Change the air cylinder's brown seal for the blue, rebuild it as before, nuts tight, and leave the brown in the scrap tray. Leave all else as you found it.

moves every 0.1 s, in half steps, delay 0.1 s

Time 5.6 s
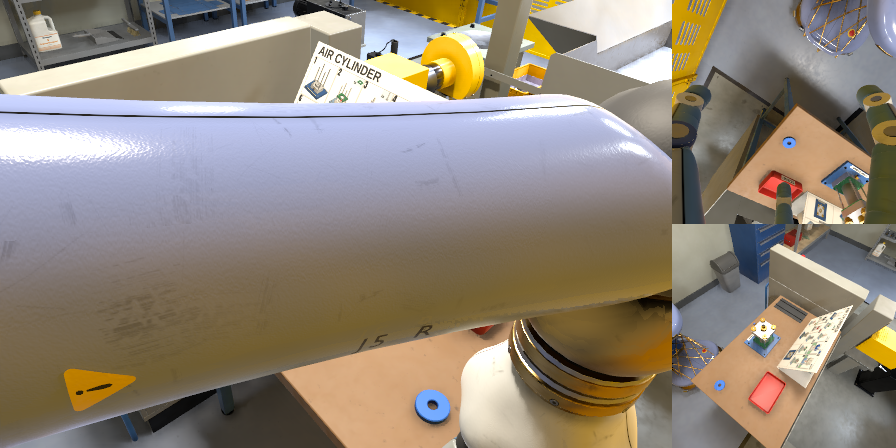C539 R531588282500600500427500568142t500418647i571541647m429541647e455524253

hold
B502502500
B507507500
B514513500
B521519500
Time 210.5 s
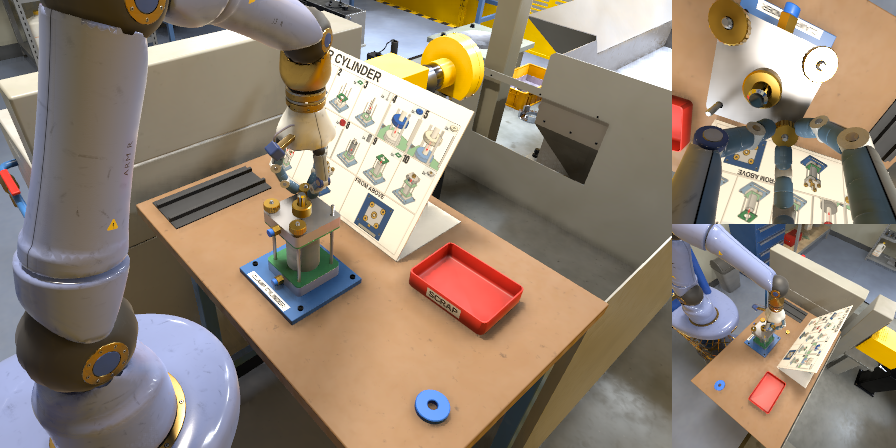C539 R492622417500600500433500574020t500482645i516511646m485508644e457528351

R500498498500406500500t500520488i472480478m526486482
R502496498500408500500t500522487i470480476m528485480
R502496498500430500500
R502496498500466500500i470479475m528485479
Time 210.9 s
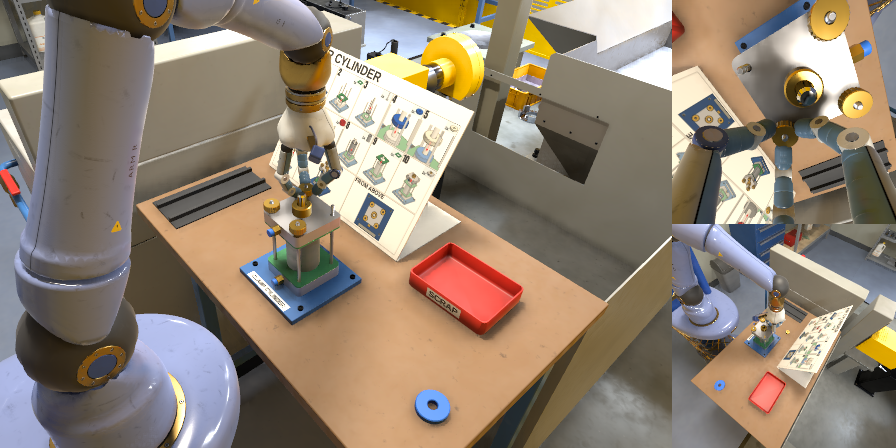C539 R492622418500600500401500515019t500483644i516511646m485508644e458528351

hold
hold
R500500498
hold
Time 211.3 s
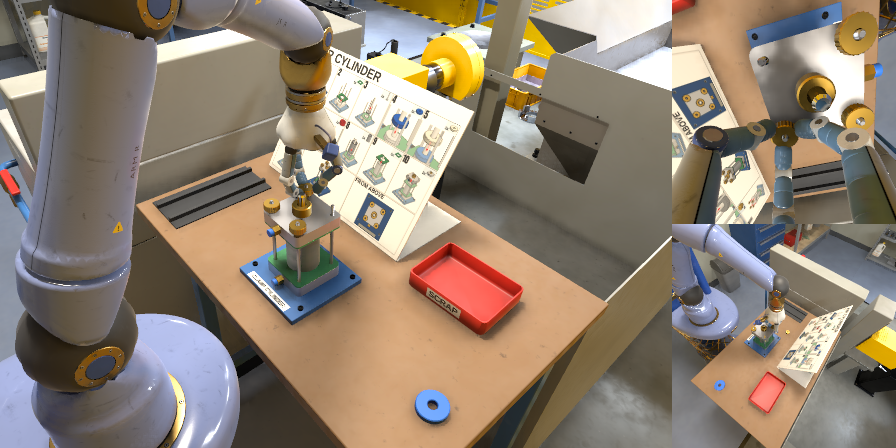C539 R492622418500600500400500507019t500483644i515511645m485508644e459528351

Ri471478476m529486479
hold
hold
hold
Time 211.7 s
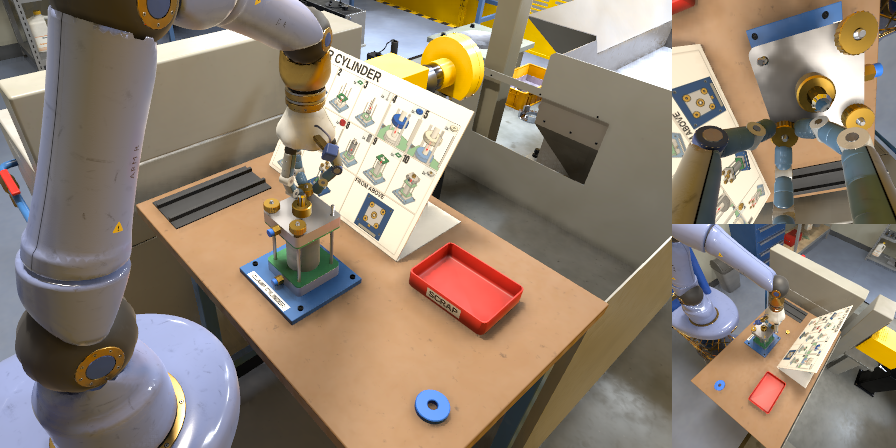C539 R492622418500600500400500507020t500482645i516511646m485508644e458528351

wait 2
Rt500521488i471480477m528487480
Rt500511495i485488491m515493492
Rt500499500i500500501m500499500
R500500500i501500500m499500500
Rt500499500i501501500m499501500
Rt500499500i501501499m499501500
Rt500498500i502501500m499501500
Ri502500499
Ri501500500
Rt500499500i501500500m498501500
Rt500497501i502501501m497502501
R500498498500524500500t500497501m496502501
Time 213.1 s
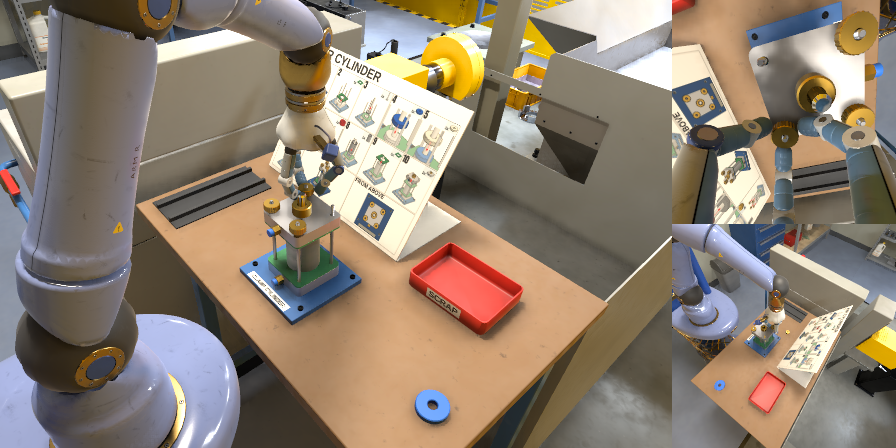C539 R492622418500600499400500507028t500478645i520513646m482510645e459528351

R500496496500562500500t500497501i502500500m497502501
R500498496500586500500t500498501i502500500
R502498498500594500500m499501501
R502498500500592500500
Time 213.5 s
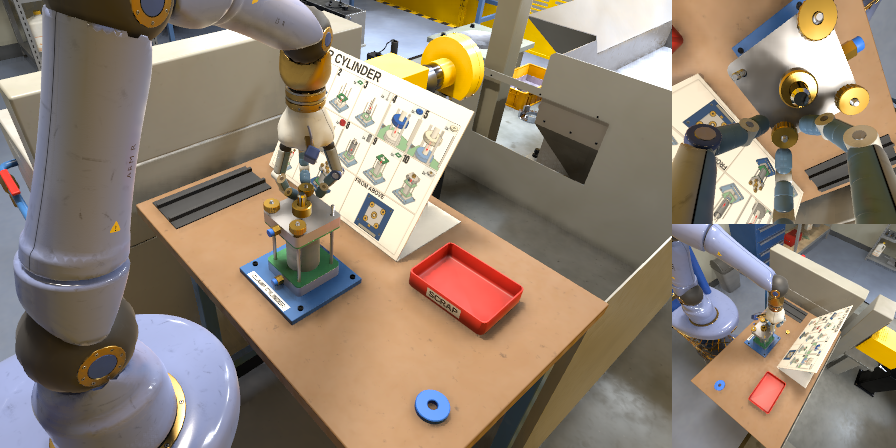C539 R492621417500600500415500553034t500475646i522513646m478512646e457528351

R498500500500590500500
R498500500500566500500
R500500500500528500500
hold
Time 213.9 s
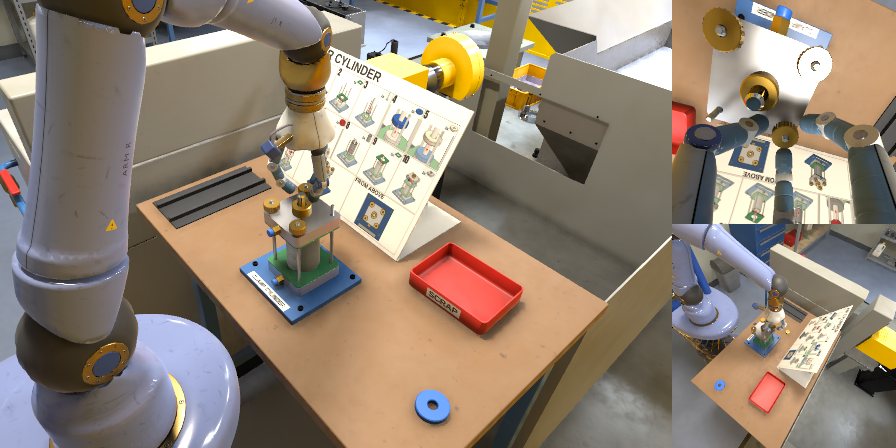C539 R491621417500600500456500590035t500475647i522513646m478513647e456528351

R500500500500500500500
hold
Rm501500500
Rt500505500i496498500m505498500
hold
Rt500505500m504497500
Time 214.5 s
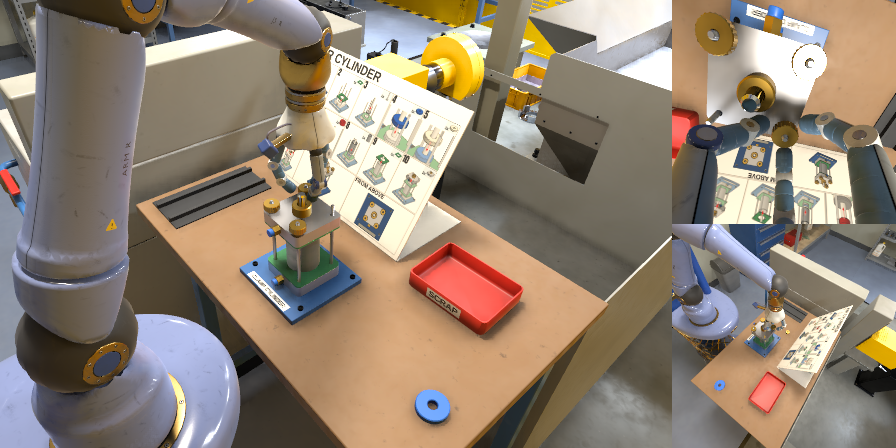C539 R491621417500600500456500590029t500478647i520512646m481511647e456528351

Rt500503500i496498500
Rt500509497i490494496m511493495
Rt500517492i480488488m522487487
R500498500500476500500t500509496i489493494m513493493
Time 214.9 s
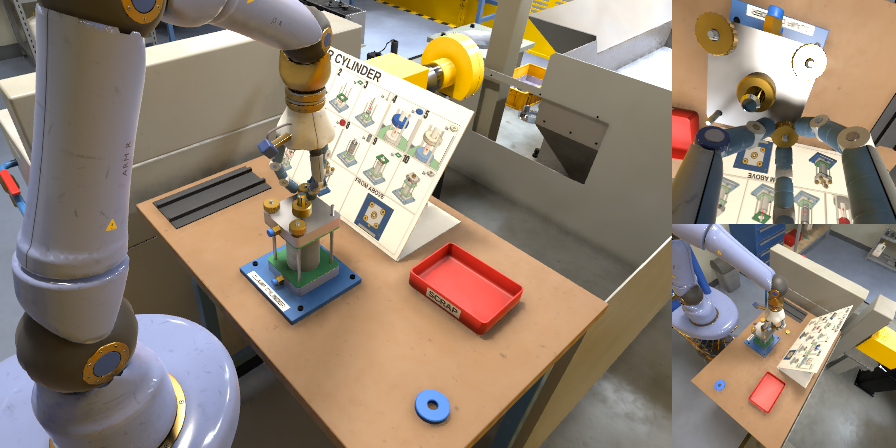C539 R491622417500600500456500590021t500483646i517510646m484509646e456528351

R500498500500438500500t500505497i492496496m510495495
R500498500500414500500i493496497m509496496
R500498498500406500500
R500498498500408500500t500508496i489494494m513494493
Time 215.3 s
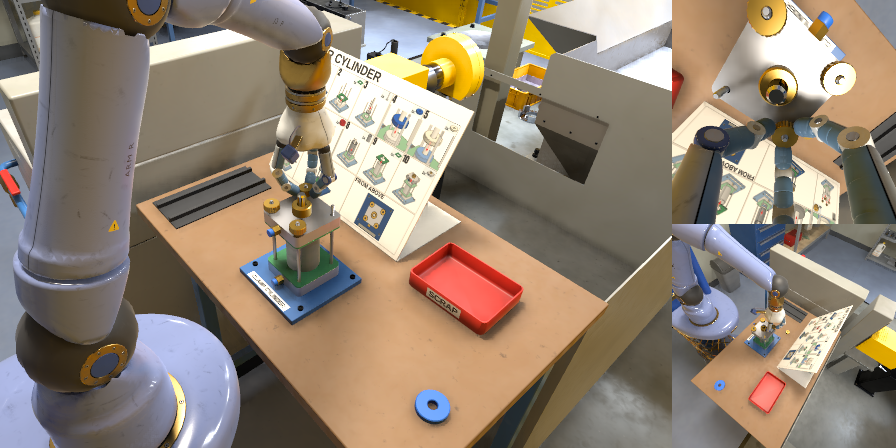C539 R492621417500600500414500551022t500482646i517510646m483509646e457528351

R498498500500410500500t500512494i485491491m518492490
R498498500500434500500t500513494i484490491m519491489
R500498500500472500500t500514493i482490490m521490488
Rt500515493i481489489m522490487
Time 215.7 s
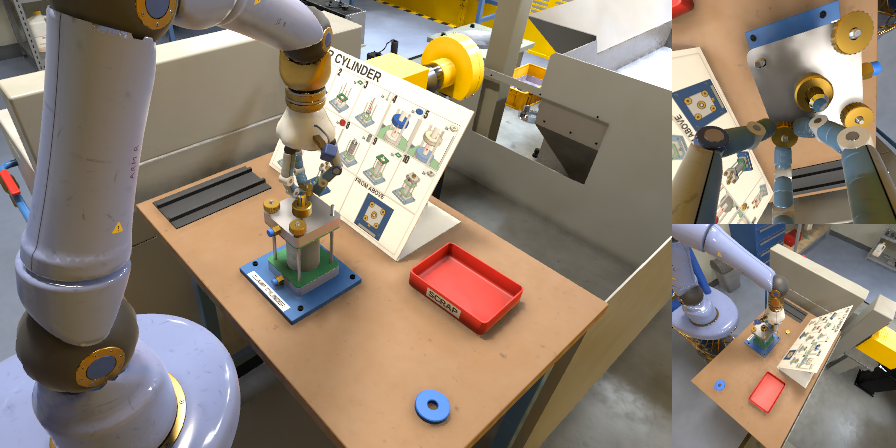C539 R492622417500600500400500507020t500483645i516509645m484508646e458528350

Rt500515492
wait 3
R498496498
hold
hold
Rt500511495i486492492m516493491
Rt500503499i496498498m505498498
Rt500499500i501500500m499500500
Rt500499500i501501500m499501500
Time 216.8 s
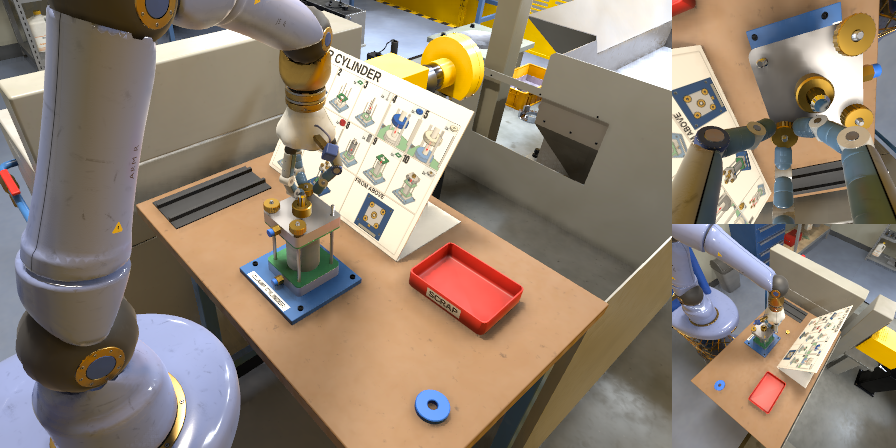C539 R492621417500600500400500507022t500482646i517509645m483509646e458528350

Rt500499500i501501500m499501500
Rt500498500i502501500m499501500
R500498500t500497499i503502500m498502499
Ri502501500
Rt500498500m498502500
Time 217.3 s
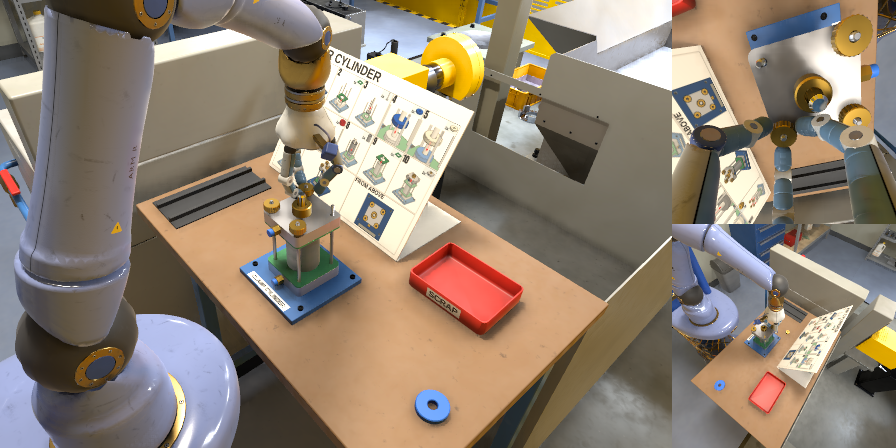C539 R491621417500600500400500507029t500478645i520511645m480511646e458528350

Rt500498501i501501501
R500500500500508500500t500497501i502501501m498501501
R500500500500542500500
R500500500500576500500m499501500
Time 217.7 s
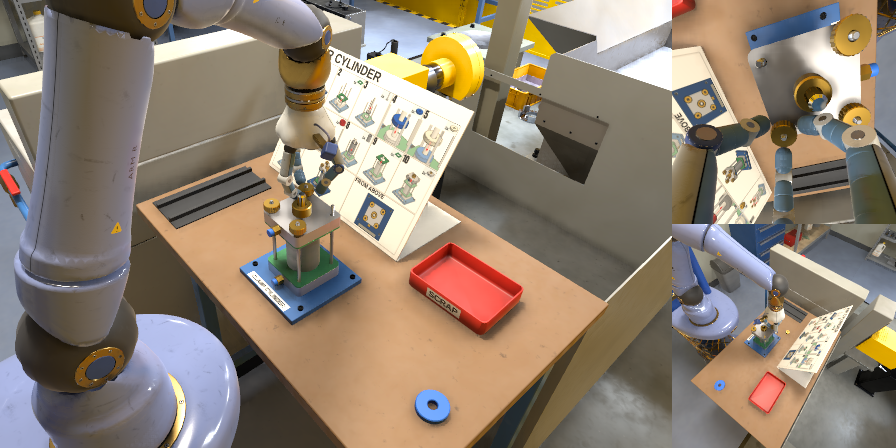C539 R492621417500600500401500514033t500475646i521512646m478512646e458528350

R502500498500590500500i501501500
R502500498500594500500
R502500500500592500500
R500498502500580500500
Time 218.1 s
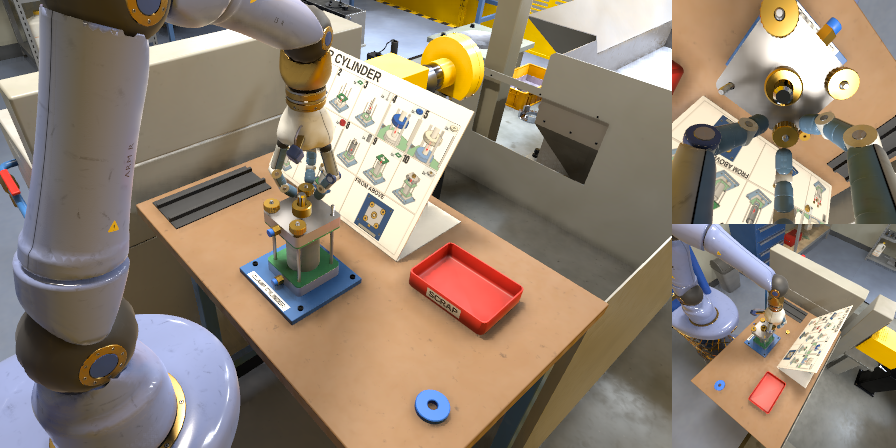C539 R492621417500600500432500573035t500474646i522513646m478513646e456528351

R500498500500548500500
hold
R500500500
hold
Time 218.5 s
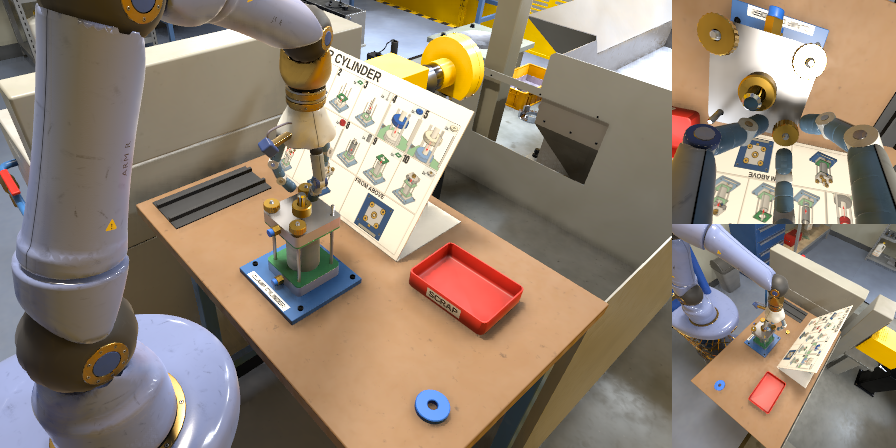C539 R492621417500600500457500590035t500474646i522513646m478513646e456528351

hold
hold
hold
R500502500
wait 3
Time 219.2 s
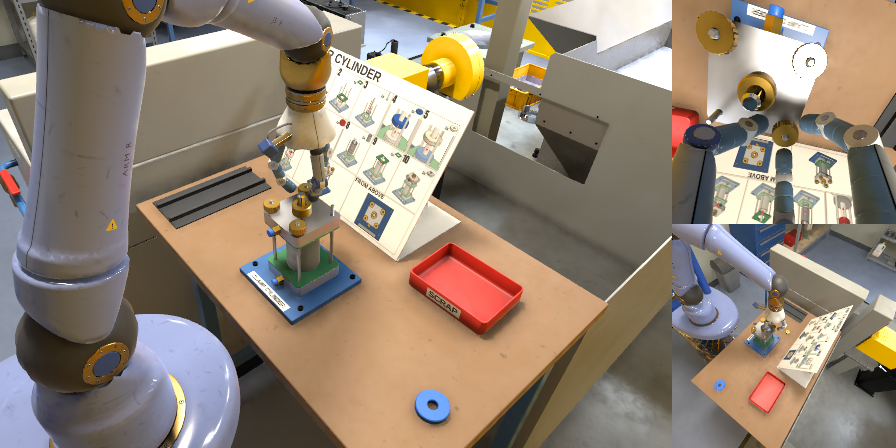C539 R492621417500600500456500590035t500474646i522513646m478513646e456528351

Rt500504500i496498500m504498500
hold
Rt500504500i496498500
Ri499499500
Rt500510496i487492494m513492494
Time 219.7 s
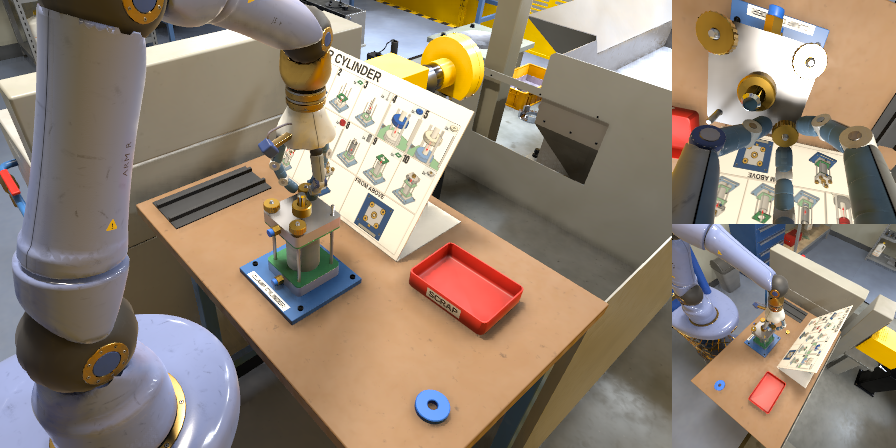C539 R492621417500600500456500590027t500479646i519511646m481511646e456528351

Rt500523488i472483481m528484481
Rt500526485i468481476m531482477
Rt500519490i475486483m523486484
R500498498500476500500t500518491i476486485m522487486
R502498498500440500500t500517491i477487485m521487487
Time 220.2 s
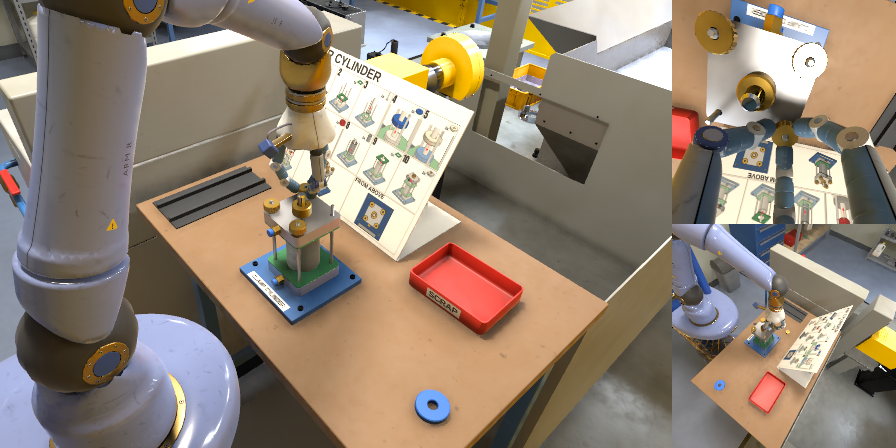C539 R492621417500600500454500589020t500482645i516510645m485509645e456528351

R502498498500416500500t500518491i477485484m522488486
R500498500500406500500t500519490i476482482m525488484
R500498500500406500500t500520488i474480480m528487481
R500496498500410500500t500521488i474479480
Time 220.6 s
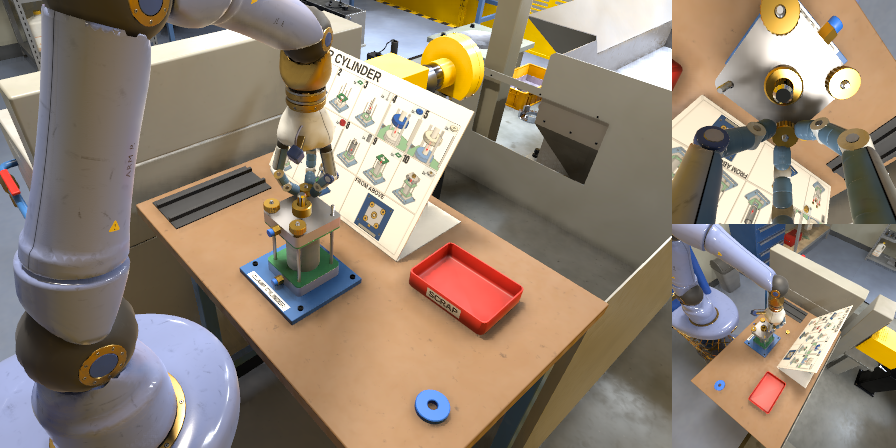C539 R492621417500600500410500544020t500483645i515512645m484507645e458528351

R500496498500434500500t500520488i475479480m528488481
R500496498500472500500t500520489i476479481m528489482
hold
hold
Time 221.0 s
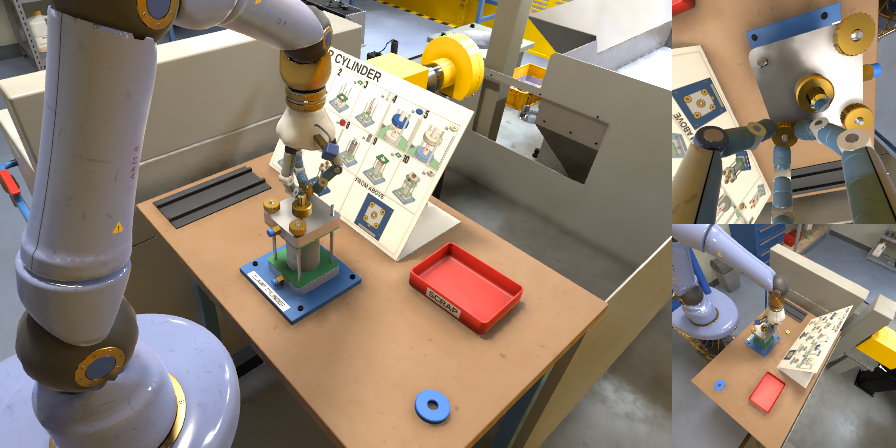C539 R492621417500600499400500507019t500483645i515511645m484507645e458528350

Rt500514493i482486488m520492489
Rt500504498i495495497m506497497
Rt500499500i501500500m499500500
Rt500499500i501501500
Rt500499500i501501500m499501500
Rt500498500i502501500
R500500500t500497499m499501499
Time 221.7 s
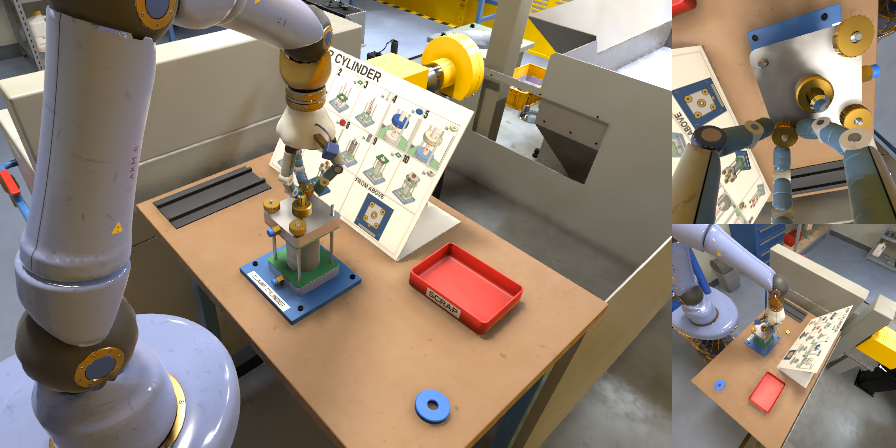C539 R492621417500600499400500507027t500479645i517513646m480509646e458528350

Rm499501499
Rt500499500
Ri501500500
R500500500500508500500t500498501i503500500m499502501
R500500500500542500500t500497501m498503501
R500500500500576500500t500497501i503500500m498503501
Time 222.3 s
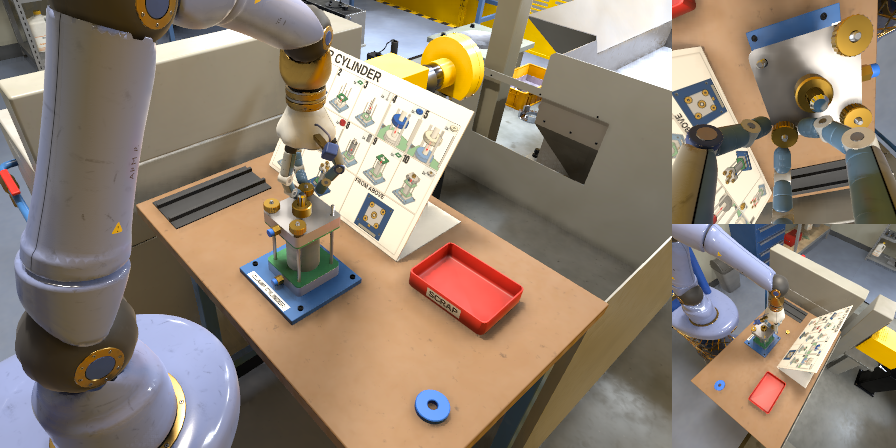C539 R492621417500600499401500514031t500477645i519513646m479510645e458528350

R498498500500590500500i502500501
R498498498500594500500m499501501
R500500498500592498500
R500500500500580500500
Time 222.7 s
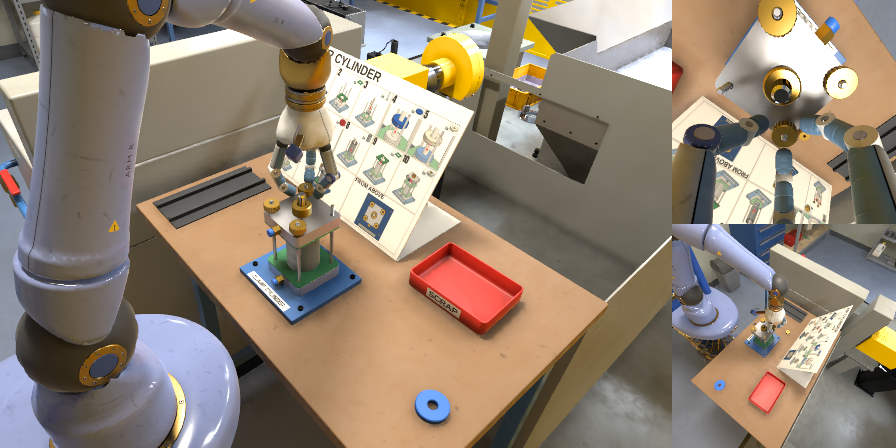C539 R491621417500600500432500574035t500475646i522514647m478513646e456528351

R498500500500546500500
R500500500500514500500
hold
hold
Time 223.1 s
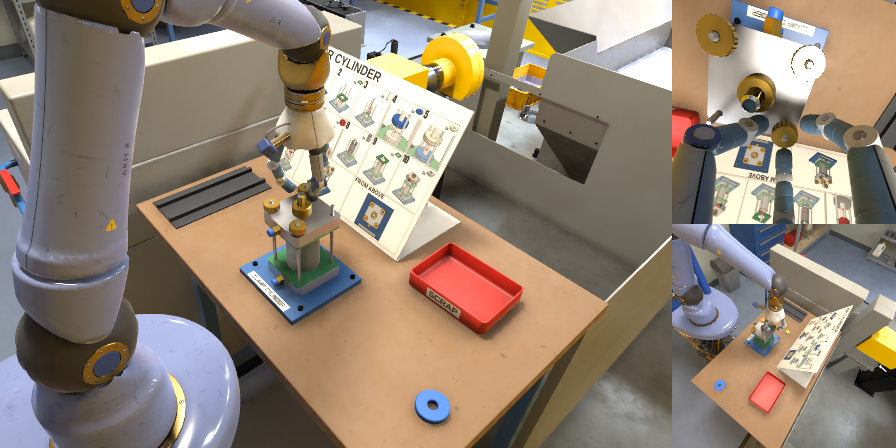C539 R491621417500600500457500590036t500475646i522514647m477513647e456528351

R500500500500500500500t500502501i497498500m503498500
Rt500504501i496497500m504498500
Rt500505500i496497500m504498500
Rt500501500i499499500m501499500
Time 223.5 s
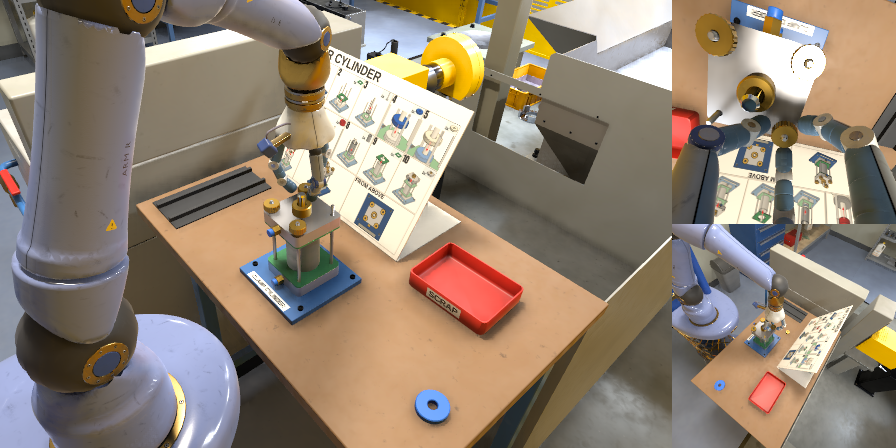C539 R491621417500600500457500590028t500478647i519511647m481511647e456528351

Rt500511495i487492493m513492493
Rt500502500i498499500m502499500
Rt500508497i489494495m510494495
Rt500516492i478488487m521488488
R500500500500492500500t500522487i472484479m528484480
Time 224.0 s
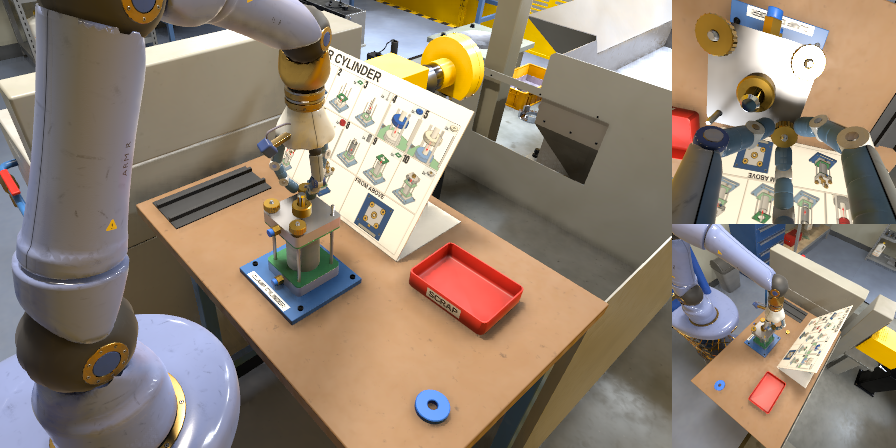C539 R491621417500600500456500590021t500482646i516509646m483509646e456528351

R500498500500458500500t500518490i475486483m525487484
R500498500500424500500t500516491i478488486m523489486
R500498500500408500500t500515492i479488487m523490487
R500498500500406500500
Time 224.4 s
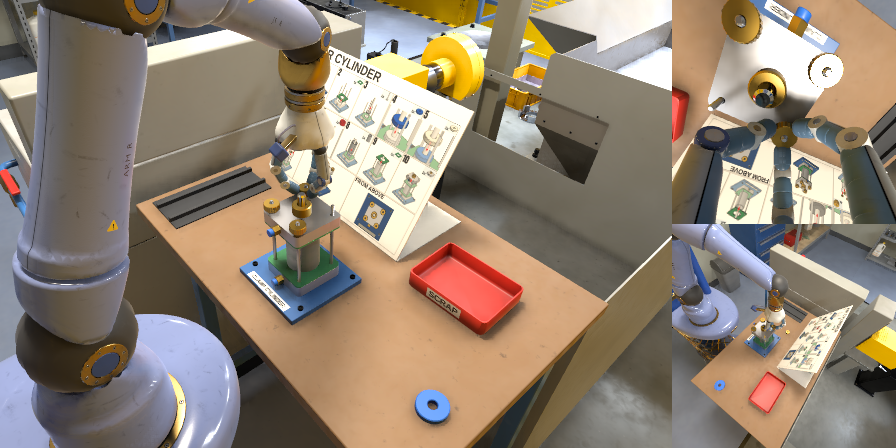C539 R491621417500600500425500566020t500483645i515509645m483508645e457528351

R500498500500408500500t500516492
R500498500500420500500
R500498500500454500500
R500498500500484500500
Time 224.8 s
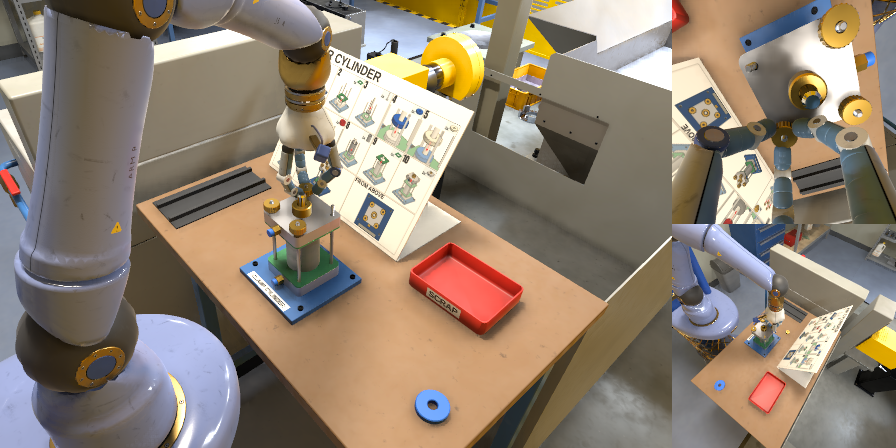C539 R492621417500600500400500510020t500483645i515509645m483508645e458528350

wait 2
Rt500511495i485491492m517493492
Rt500503499i495497498m505498498
Rt500499500i501500500m499500500
Rt500499500i501501500m499500500
Rt500499499i501501499m499501499
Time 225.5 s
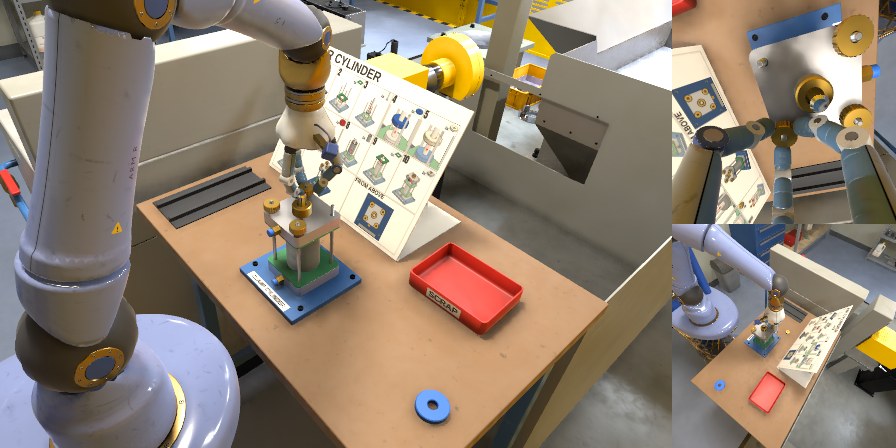C539 R492621417500600500400500507025t500480645i518510646m481509646e458528350

Rt500498499i501501499m499501499
Rt500497500i503502500m497502500
Ri502501500
R500500500500508500500t500497501i502501501
R500500500500542500500t500497501i502501501m499502501
R500498500500576500500i502501501
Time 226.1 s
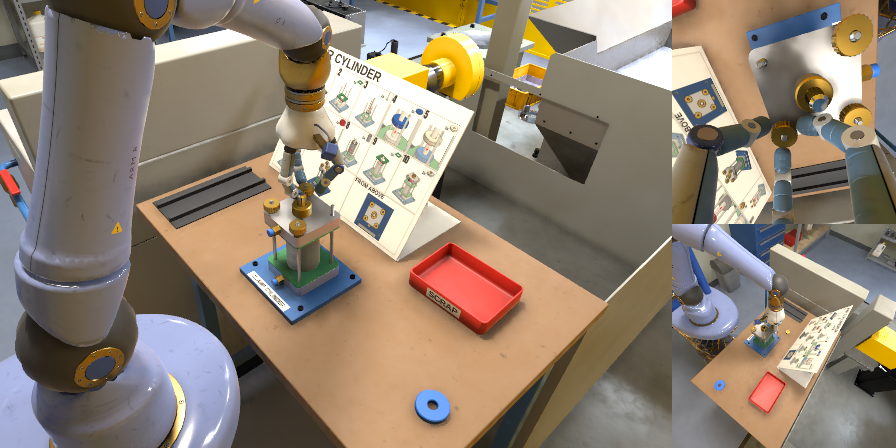C539 R492621417500600500401500514031t500477646i520512646m478511646e458528350

R500498500500592500500
R500500500500594500500t500499500
R500500500500592500500t500499500i501501500
R500500500500580500500m499501500
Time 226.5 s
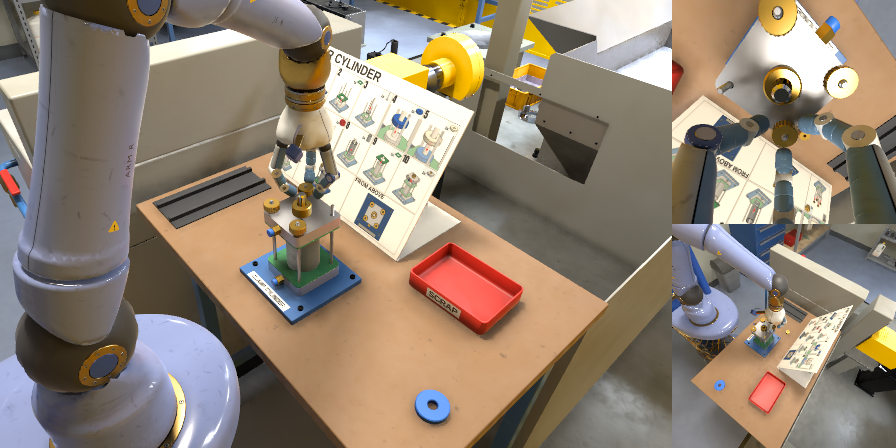C539 R491621417500600500432500573034t500475646i521512647m478512646e456528351

R500500498500546500500
R500500498500516500500
hold
hold
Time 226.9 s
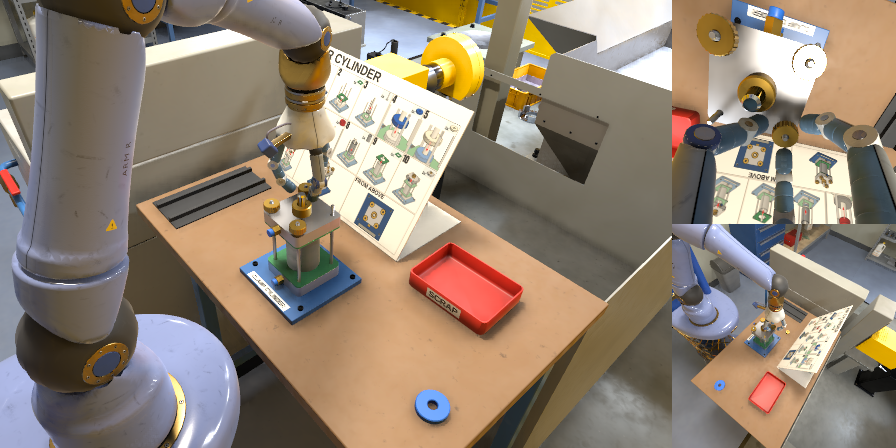C539 R491621417500600500457500590036t500474646i522513647m477513647e456528351

Rt500503500i497498500m503498500
Rt500504500i496497500m504498500
Rt500504500i496497500m504498500
Rt500504500i496498500m504498500
Rt500510496i487493494m513492494
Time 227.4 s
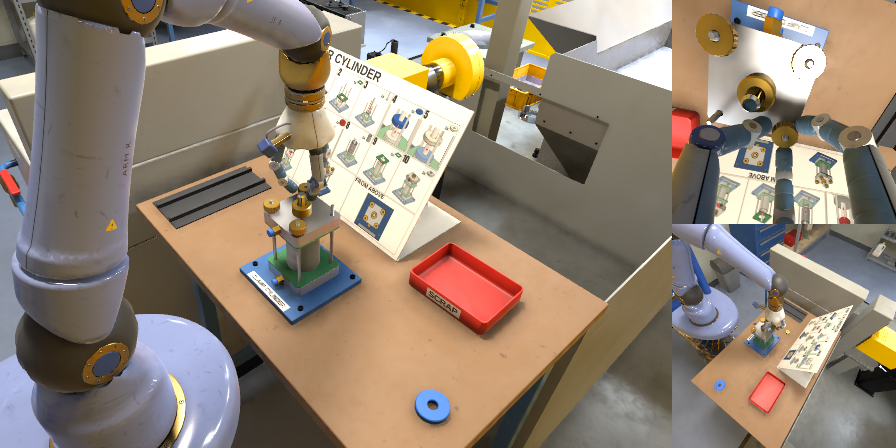C539 R491621417500600500457500590026t500479646i518510647m481511647e456528351

Rt500502500i498499500m502499500
R500500500500490500500t500506498i491495496m509495496
R500498500500458500500t500512494i483490490m517490490
R500498500500426500500t500517491i478487486m522487486
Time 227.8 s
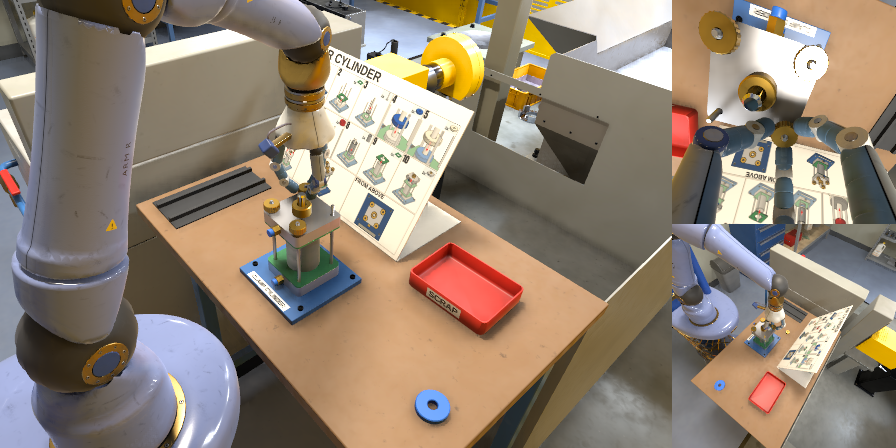C539 R491621417500600500444500583021t500482646i516509646m483509646e456528351

R500498500500410500500t500514493i481489489m519490489
R500498500500404500500t500513494i483489490
R500496500500406500500
R500496500500420500500
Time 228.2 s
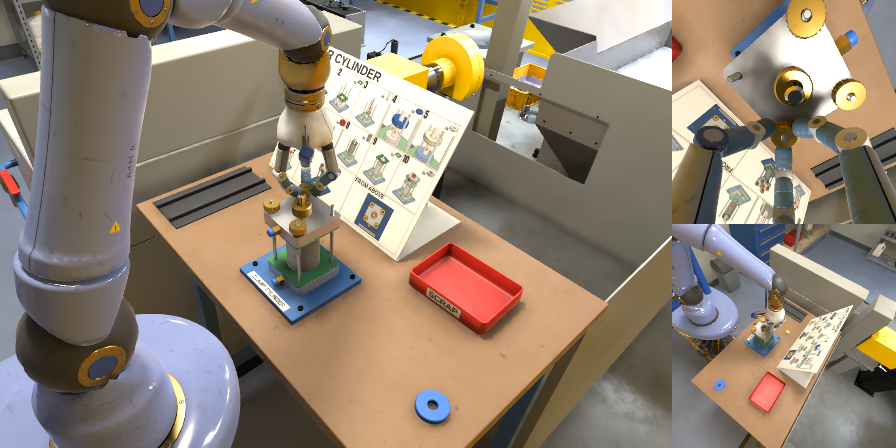C539 R491621417500600500404500527021t500482646i515509646m483509646e458528350

R500498500500454500500
hold
Rm518490490
hold
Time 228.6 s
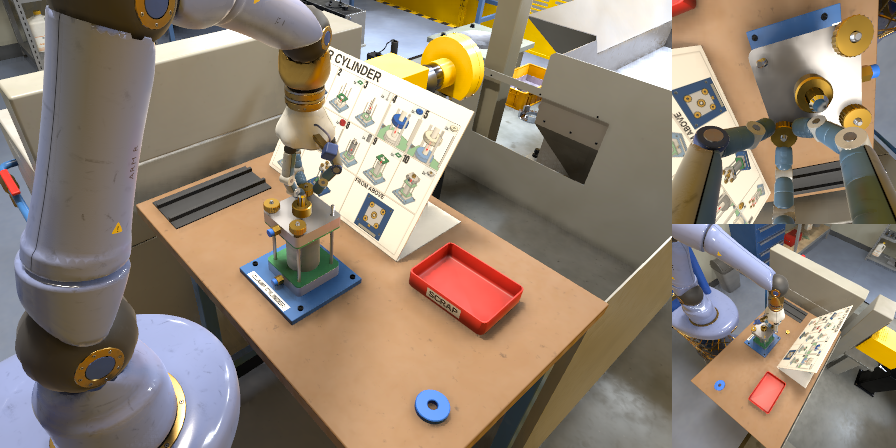C539 R492621417500600500400500507021t500482646i515509646m484509646e458528350

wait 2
R500496500i484490491m517490491
hold
R500496500
Rt500512494i484491491
Rm516491491
Rt500511495i486492492m515492492
Rt500505498i493496497m507496497
Rt500499500i500499500m500499500
Ri501500500m499500500
Rt500499500i501501500m499501500
Rt500499499i501501499m499501499
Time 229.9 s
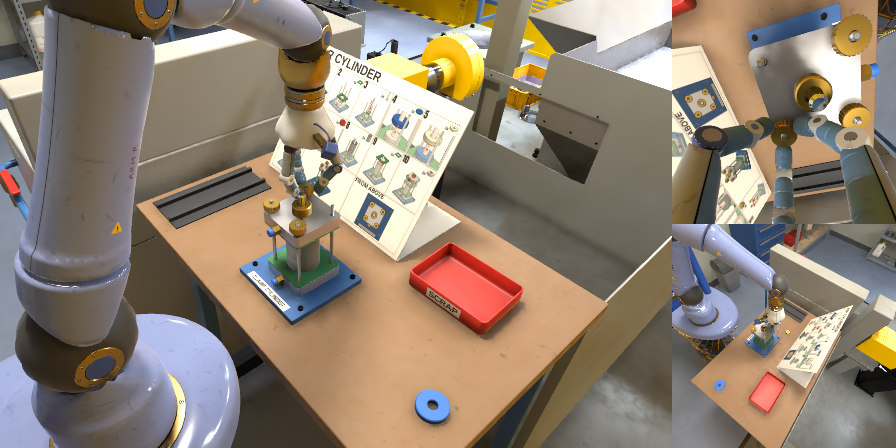C539 R492621417500600500400500507025t500480646i517509647m482510647e458528350

Rt500497499i502502499m498502499
Rt500496500i503502500m497502500
Ri504502500
Rt500498501m498501501
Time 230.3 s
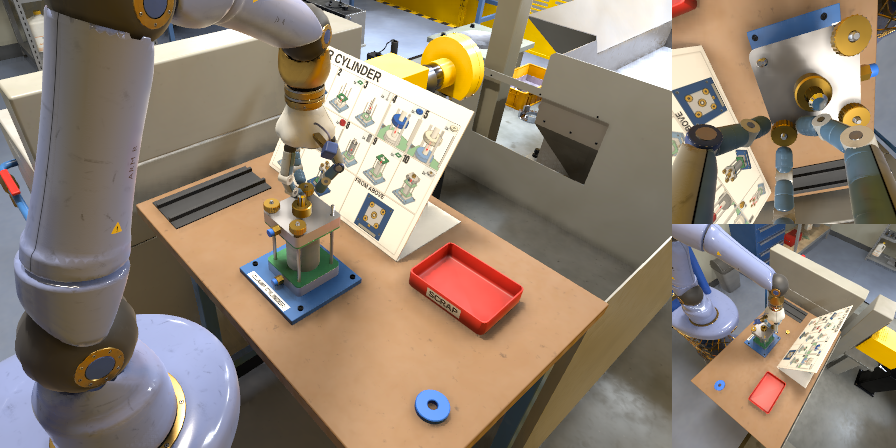C539 R492621417500600500400500507032t500476646i520512646m479512646e458528350

Ri502501500
R500500500500522500500t500499500
R500500498500560500500t500499500m499500500
R500500500500586500500
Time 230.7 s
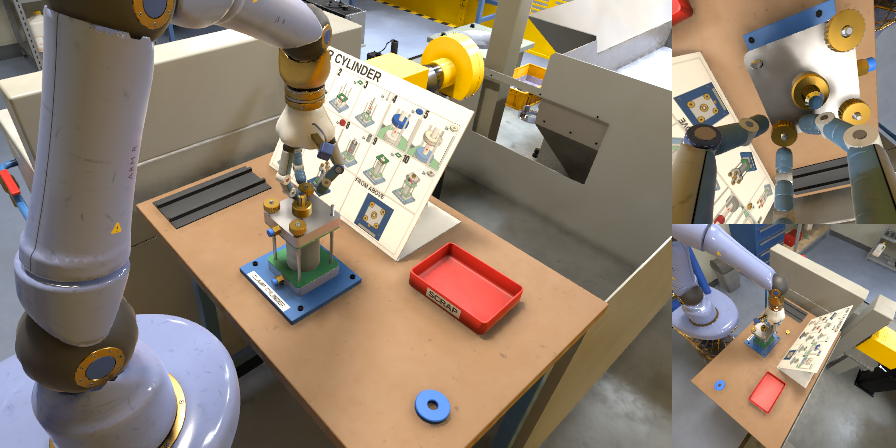C539 R492621417500600500404500528034t500475646i522512646m478513647e458528350

R500500500500594500500
R500500500500594500500
R500500500500590500500
R500500500500564500500
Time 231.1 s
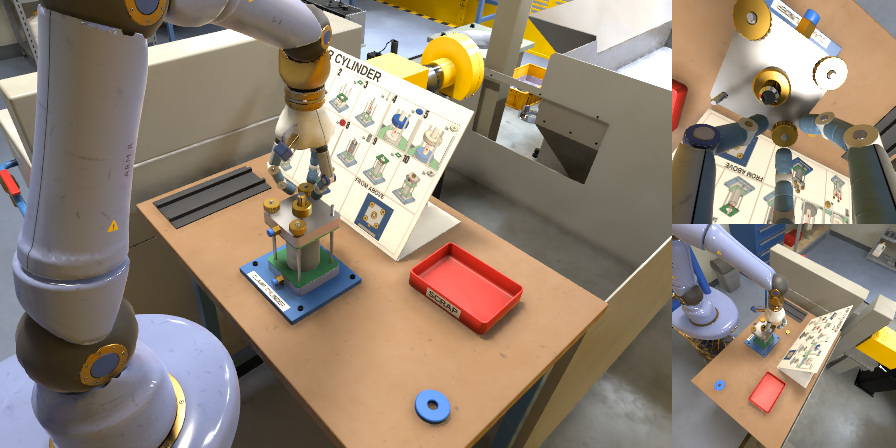C539 R491621417500600500445500584035t500474646i522512646m478513647e456528351

R498500502500528500500
R500498500
R500498500500500500500
hold
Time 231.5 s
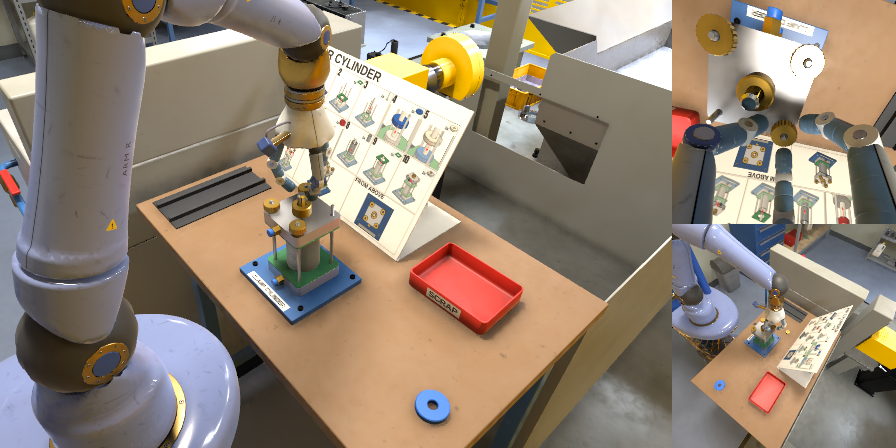C539 R491621417500600500457500590035t500474646i522512646m478513647e456528351

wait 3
R500502500
hold
hold
Rm501500500
Rt500504501i497498501m505498500
hold
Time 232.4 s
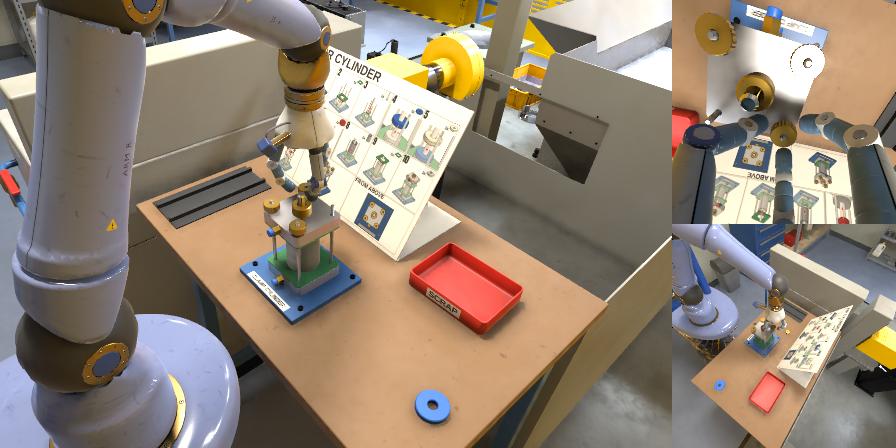C539 R491621417500600500456500590035t500474646i522512646m478513647e456528351

Rt500505500i496498500m505497500
Rt500502499m502498499
Rt500510496i488493494m512493494
Rt500516493i481489489m519489489
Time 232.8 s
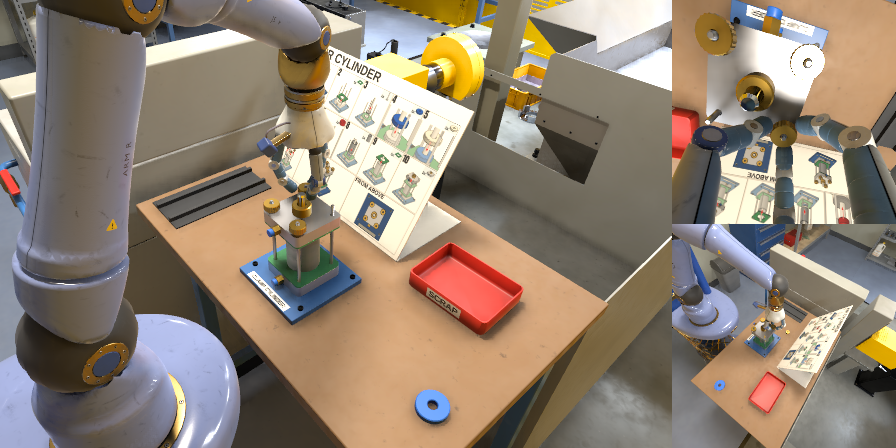C539 R491621417500600500456500590025t500479646i518510646m483510647e456528351

R500500498500476500500t500511495i486492493m514492492
R500498498500438500500t500512494i485491492m516491491
R502498500500416500500t500512494m517491491
R502498500500406500500t500513494i484490491m518490490
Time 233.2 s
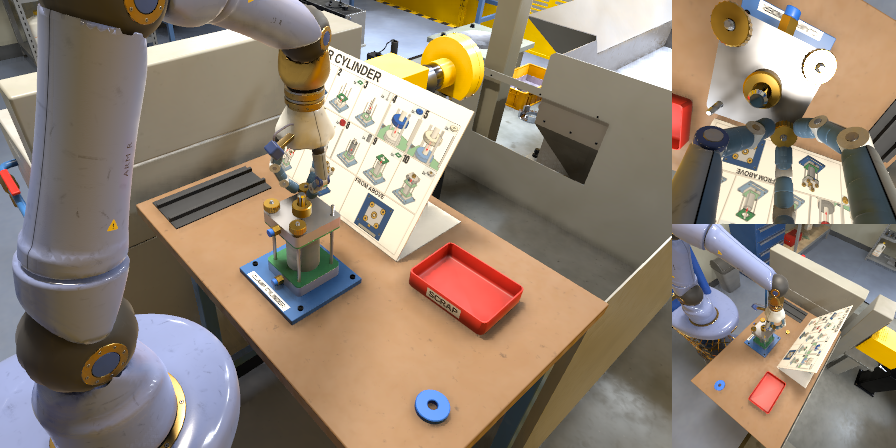C539 R491621417500600500431500573021t500482646i516510645m484509646e457528351

R502498500500406500500t500514493i482489490m519489489
R502498500500410500500t500516492i480487488m521488487
R502498500500436500500i480487487
R502498500500472500500
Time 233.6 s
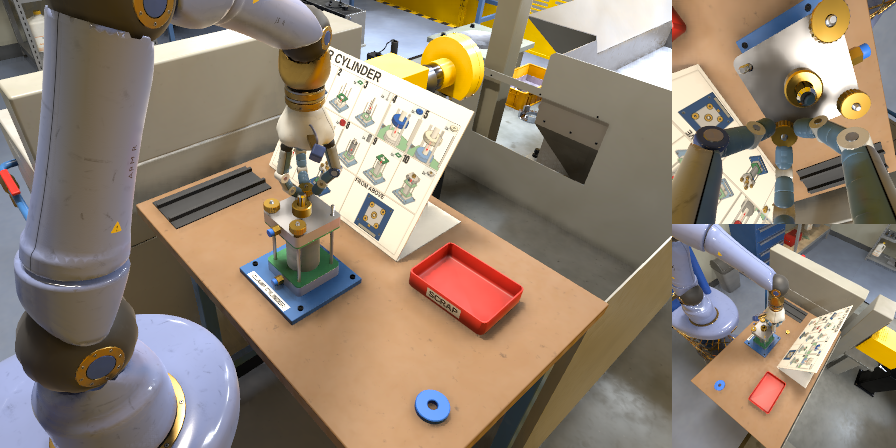C539 R492621417500600500401500514020t500482645i516510645m485509646e458528350

Ri480487488
hold
Rt500514493i482488489m519489489
Rt500507497i491494495m509494495
Rt500499500i499500500m500499500
Ri501500500m499500500
Rt500498500i501501500m499501500
Rt500498500i501501500m499501500
